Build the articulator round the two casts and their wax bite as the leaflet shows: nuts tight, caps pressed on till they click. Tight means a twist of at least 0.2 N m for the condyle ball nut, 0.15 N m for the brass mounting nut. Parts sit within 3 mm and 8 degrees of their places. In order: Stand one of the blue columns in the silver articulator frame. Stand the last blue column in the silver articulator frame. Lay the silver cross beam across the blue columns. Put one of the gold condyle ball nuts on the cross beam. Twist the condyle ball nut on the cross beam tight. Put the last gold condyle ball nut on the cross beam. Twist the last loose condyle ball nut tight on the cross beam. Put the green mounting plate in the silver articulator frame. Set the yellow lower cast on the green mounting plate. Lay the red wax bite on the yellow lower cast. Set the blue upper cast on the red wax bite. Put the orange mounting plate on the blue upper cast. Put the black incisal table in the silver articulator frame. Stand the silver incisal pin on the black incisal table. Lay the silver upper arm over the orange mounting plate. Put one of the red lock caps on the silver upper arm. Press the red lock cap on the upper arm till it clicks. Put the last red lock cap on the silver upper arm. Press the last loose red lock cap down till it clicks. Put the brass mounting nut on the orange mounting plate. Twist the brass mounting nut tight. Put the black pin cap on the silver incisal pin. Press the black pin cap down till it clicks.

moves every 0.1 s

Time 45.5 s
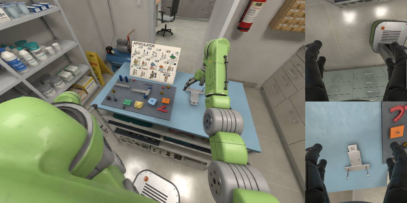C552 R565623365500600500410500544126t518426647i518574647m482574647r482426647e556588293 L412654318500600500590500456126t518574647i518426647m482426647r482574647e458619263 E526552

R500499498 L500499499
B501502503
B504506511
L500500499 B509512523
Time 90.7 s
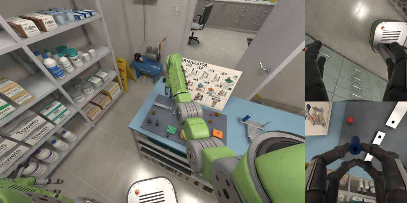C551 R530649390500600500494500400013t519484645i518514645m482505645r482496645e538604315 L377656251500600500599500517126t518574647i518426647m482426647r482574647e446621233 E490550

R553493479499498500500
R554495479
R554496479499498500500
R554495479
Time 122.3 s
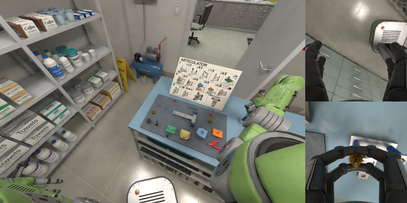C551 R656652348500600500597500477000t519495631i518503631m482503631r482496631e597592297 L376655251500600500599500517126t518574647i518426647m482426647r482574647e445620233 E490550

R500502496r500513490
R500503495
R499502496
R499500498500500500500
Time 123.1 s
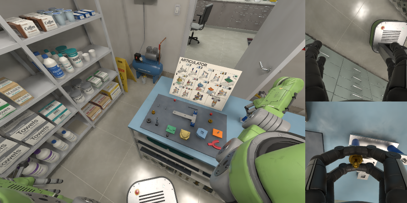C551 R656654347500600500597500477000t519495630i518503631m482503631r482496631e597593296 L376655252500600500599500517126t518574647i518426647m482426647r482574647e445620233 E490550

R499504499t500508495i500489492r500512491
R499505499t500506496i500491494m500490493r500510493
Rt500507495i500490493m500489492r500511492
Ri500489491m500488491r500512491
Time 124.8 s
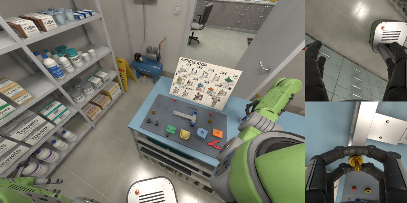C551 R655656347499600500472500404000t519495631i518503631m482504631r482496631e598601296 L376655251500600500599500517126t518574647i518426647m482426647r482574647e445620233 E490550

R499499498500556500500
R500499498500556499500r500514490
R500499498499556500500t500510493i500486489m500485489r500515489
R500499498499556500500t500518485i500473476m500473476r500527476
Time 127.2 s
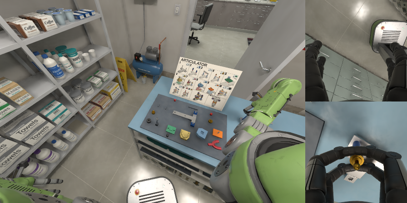C551 R655657347499600499599501517000t518494629i518503629m482506629r482494629e599609297 L376655251500600500599500517126t518574647i518426647m482426647r482574647e445620233 E490550

R500496497501459500500t500490503i500513502
R498498498501448500500t500496500i500509502
R498499499501444500500i500504501
R499499500500444500500i500501500r500499500
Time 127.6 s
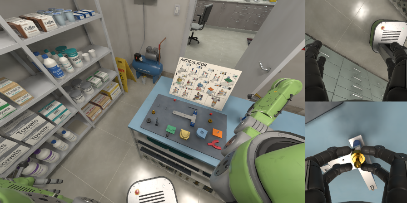C551 R655656347499600500564500577017t518484631i518517631m482516631r482485631e599609297 L376655252500600500598500517126t518574647i518426647m482426647r482574647e445620233 E490550

R500499500500444500500
R499499499500444500500
R499499498501444500500
R499498499501443500500
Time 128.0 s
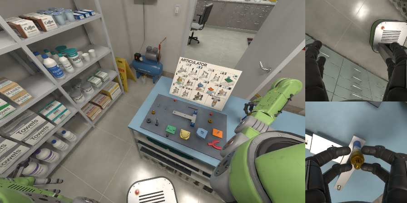C551 R656656347499600500485500599017t518484631i518517631m482516631r482484631e598608297 L376655251500600500599500517126t518574647i518426647m482426647r482574647e445620233 E490550

R499498499500443500500
R499499499500444500500
R499499499500444500500
R499499499501444500500
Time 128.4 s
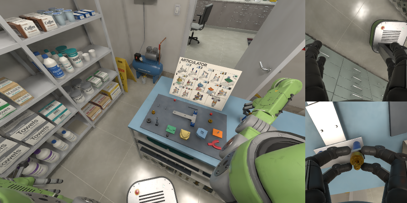C551 R656656347499600500416500554017t518484631i518516631m482516631r482484631e598606297 L376655252500600500599500517126t518574647i518426647m482426647r482574647e445620233 E490550

R499499499501444500500
R499499498500444500500
R499498498500444500500
R499498499501444500500
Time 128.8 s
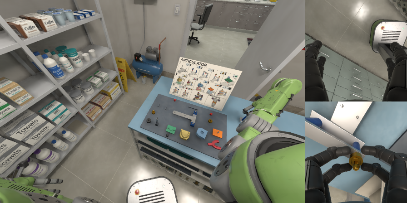C551 R656656347499600500404499473017t518484631i518516631m482516631r482484631e598604297 L376655252500600500599500517126t518574647i518426647m482426647r482574647e445620233 E490550

R499499499501444500500
R499499499501444500500
R499499499500444499500
R499498499501444499500
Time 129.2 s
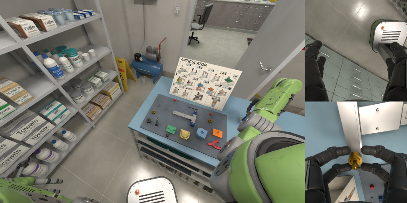C551 R656656347500600500456499410017t518484631i518516631m482516631r482484631e598601297 L376655252500600500599500517126t518574647i518426647m482426647r482574647e445620233 E490550

R499499499501444500500
R500499498500444500500
R500498498500444500500
R499498499500444500500
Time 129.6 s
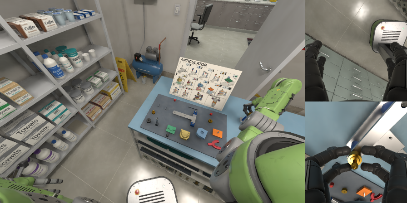C551 R656656347500600500537500407017t518484631i518516631m482516631r482484631e598598297 L376655252500600500599500517126t518574647i518426647m482426647r482574647e445620233 E490550

R499499499501444500500
R499499499501445500500
R499499498500454500500
R499498499500466500500t500503500i500497500m500497500r500503500
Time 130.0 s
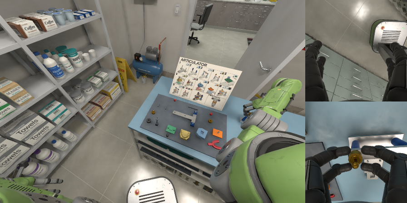C551 R656656347500600500592500460017t518484631i518516631m482516631r482484631e597595296 L376655252500600500599500517126t518574647i518426647m482426647r482574647e445620233 E490550

R499498499500481500500t500506500i500495500m500495500r500505500
Ri500495500r500505500
Rt500504500i500495500m500495500r500505500
Rt500498499i500495500m500495500r500505500
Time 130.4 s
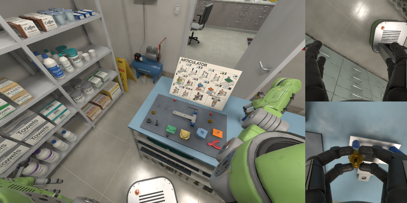C551 R655656347500600499597500477007t518489631i518512631m482511631r482489631e597594296 L376655251500600500599500517126t518574647i518426647m482426647r482574647e445620233 E490550

Ri500495500m500495500r500505500
Ri500498500m500495500r500505500
Rt500503499i500496498m500496498r500504498
Rt500509496i500489493m500490493r500510493
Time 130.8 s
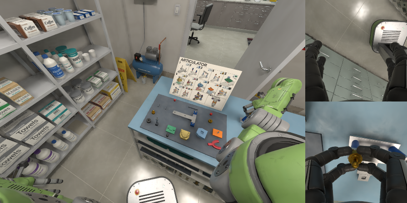C551 R656656347500600499597500476006t518486630i518509631m482507631r482493631e597594296 L376655251500600500599500517126t518574647i518426647m482426647r482574647e445620233 E490550

Rt500510495i500487491m500488491r500512491
Rt500509495i500486490m500488491r500512491
Rt500507496i500487491m500486490r500515490
R498498498501506500500t500509494i500484488m500483487r500518487
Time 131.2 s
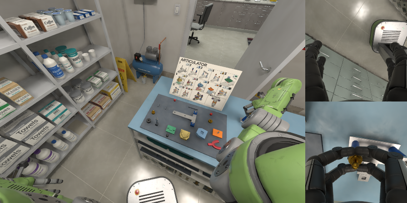C551 R655656347500600499597500476000t518493628i518505628m482505629r482495629e597594296 L376655251500600500599500517126t518574647i518426647m482426647r482574647e445620233 E490550

R498498498501518500500t500511493i500482486m500481485r500520485
R498498498500532500500t500512491i500480484m500478483r500522482
R499499497500545500500t500515490i500477481m500475481r500525480
R499499497500553500500i500477481
